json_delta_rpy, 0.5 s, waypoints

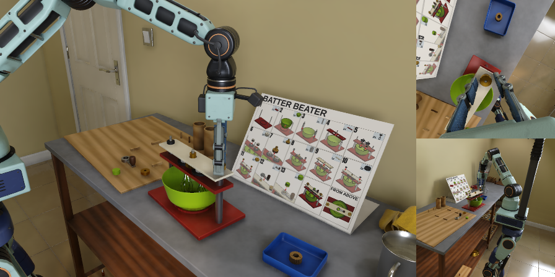R 455 -399 193, 0 1 -100, -77 -63 0, 46. Base. Camera -59 -905 559, 63 67 -39, 73 -68 0

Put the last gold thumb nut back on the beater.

{"arm": {"position": {"x": 0.2, "y": 18.0, "z": 34.1}, "rotation": {"roll": 0.0, "pitch": 0.0, "yaw": 11.5}}, "base": {"forward": -0.1, "left": -0.2, "turn_left": 0.0}}
